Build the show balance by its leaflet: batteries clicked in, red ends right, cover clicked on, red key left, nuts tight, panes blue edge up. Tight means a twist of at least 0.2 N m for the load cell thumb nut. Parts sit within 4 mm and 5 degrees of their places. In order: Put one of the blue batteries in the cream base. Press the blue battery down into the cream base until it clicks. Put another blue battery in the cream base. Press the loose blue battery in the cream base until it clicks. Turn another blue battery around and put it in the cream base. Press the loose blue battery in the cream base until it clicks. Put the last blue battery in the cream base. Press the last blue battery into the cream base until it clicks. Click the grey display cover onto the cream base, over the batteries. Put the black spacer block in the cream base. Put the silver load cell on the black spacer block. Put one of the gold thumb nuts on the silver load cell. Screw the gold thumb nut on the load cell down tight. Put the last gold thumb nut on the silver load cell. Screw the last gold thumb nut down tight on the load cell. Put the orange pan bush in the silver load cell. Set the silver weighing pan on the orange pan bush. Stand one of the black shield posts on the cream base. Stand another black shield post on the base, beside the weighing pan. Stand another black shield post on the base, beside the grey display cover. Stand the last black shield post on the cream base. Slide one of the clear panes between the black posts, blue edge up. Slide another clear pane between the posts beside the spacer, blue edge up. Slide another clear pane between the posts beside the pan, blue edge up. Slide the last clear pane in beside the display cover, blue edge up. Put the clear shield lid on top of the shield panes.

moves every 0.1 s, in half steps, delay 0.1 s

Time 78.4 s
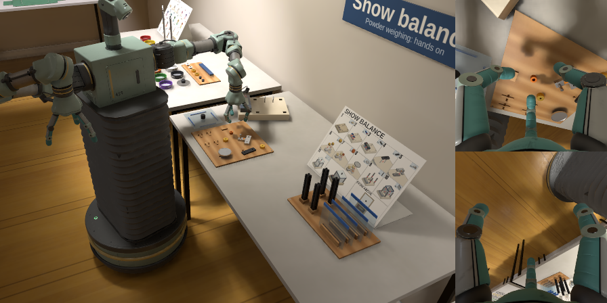C536 R375682527500600500576500565142t500418647i571541647m429541647e309645523 L513740654502600500598498480061t500547646i529484635m470482637e508669719

L521500350499522503500t500488489i498501499m503502497e569478342
L530500353501524502500t500489490m502501499
L534504358498524501500t500491497i493504497m505503497
L534508369498522501500t500504503i499500500m501501500
L528516399498516501500t500502500
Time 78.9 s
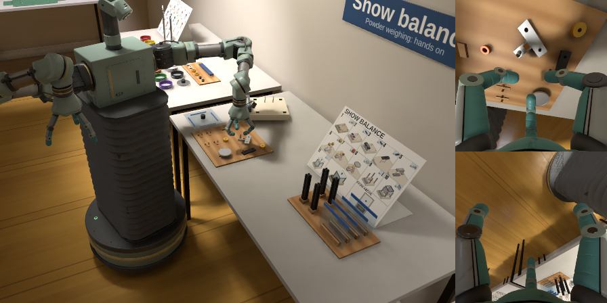C536 R375682527500600500576500565142t500418647i571541647m429541647e308645523 L519741622500600500593500463040t500529635i523487632m476486632e520666687

L519522434498510501500t500499496
L508518469t500496496i499501499m501501499
L503510490499502498500t500492496i489507494m511506494
Lt500501500i501500500m500499500
Lt500501500
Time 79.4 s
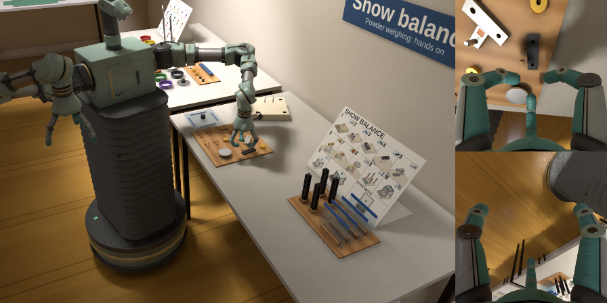C536 R375682527500600500576500565142t500418647i571541647m429541647e308645523 L522745610500600500590500457032t500527632i519489630m480489630e521667678

Lt500502501
hold
L503506501
L508522506
L513540508m499500500
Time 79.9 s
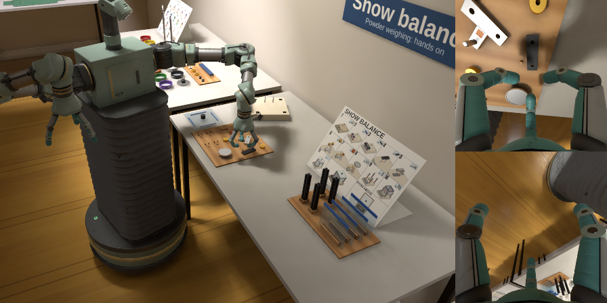C536 R375682527500600500576500565142t500418647i571541647m429541647e308645523 L522746610500600500590500457042t500529633i525486632m476485632e521668678

L516552509
L514552510
L508544506
L503530503
L501516502
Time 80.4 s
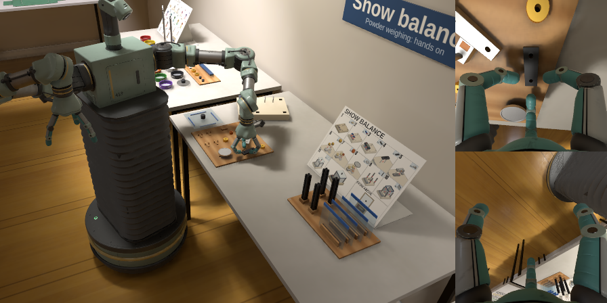C536 R375682527500600500576500565142t500418647i571541647m429541647e308645523 L525756612500600500590500457042t500529633i525486632m475485632e521673678

hold
hold
Lt500492500i494503500m506504500
Lt500487500i490506500m510506500
Li500499500m510506500
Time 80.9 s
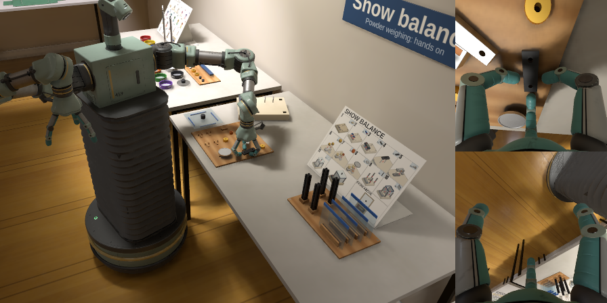C536 R375682527500600500576500565142t500418647i571541647m429541647e308645523 L525758612500600500590500457032t500522633i522488633m479488633e521674678

Lt500501499i497501499m501501499
Lt500501498i495502497m502501498
Lt500502498i495502498m500500498
Lt500499500i496501499
Lt500499500m501500500
